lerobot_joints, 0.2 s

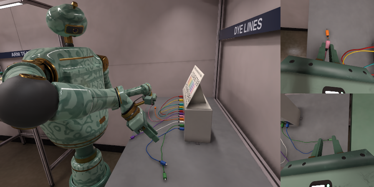R joints 94 46 -111 131 59 -78 108, 443 -137 206, 59 17 -79, 26 -97 -1, 30. L joints -10 30 14 113 34 -116 111, 317 547 82, 11 61 -79, 98 -19 -1, 13. Torso joints 436. Base. Camera 531 -637 528, -25 93 -28, 97 23 -8
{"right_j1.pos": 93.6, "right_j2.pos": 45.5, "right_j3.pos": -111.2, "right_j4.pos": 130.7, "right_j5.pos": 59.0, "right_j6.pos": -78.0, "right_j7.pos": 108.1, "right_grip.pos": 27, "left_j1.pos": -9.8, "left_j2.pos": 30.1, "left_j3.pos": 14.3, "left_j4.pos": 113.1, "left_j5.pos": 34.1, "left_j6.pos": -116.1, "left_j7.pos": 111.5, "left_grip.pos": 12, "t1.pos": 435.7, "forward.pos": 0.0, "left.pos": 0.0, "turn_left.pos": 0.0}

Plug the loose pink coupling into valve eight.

{"right_j1.pos": 93.4, "right_j2.pos": 45.5, "right_j3.pos": -111.3, "right_j4.pos": 130.6, "right_j5.pos": 58.9, "right_j6.pos": -77.9, "right_j7.pos": 108.0, "right_grip.pos": 27, "left_j1.pos": -10.6, "left_j2.pos": 30.2, "left_j3.pos": 10.7, "left_j4.pos": 119.9, "left_j5.pos": 35.8, "left_j6.pos": -117.7, "left_j7.pos": 108.3, "left_grip.pos": 0, "t1.pos": 436.4, "forward.pos": 0.0, "left.pos": -0.1, "turn_left.pos": 0.0}
